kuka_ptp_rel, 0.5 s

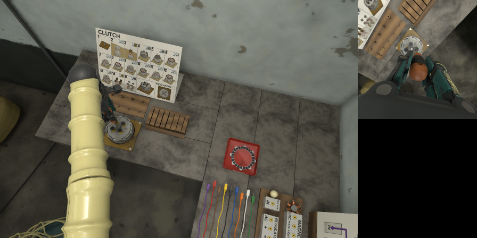R joints 140 30 46 90 -48 -81 -83, 772 -178 277, -1 -3 -100, -84 -54 2, 31. Torso joints 480. Base. Camera 543 -580 1071, 37 17 -91, 41 -91 0

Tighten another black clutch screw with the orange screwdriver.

PTP_REL {A1 -5.08, A2 4.37, A3 9.07, A4 1.32, A5 -6.95, A6 -3.73, A7 -48.95}
GRIP(0.0)
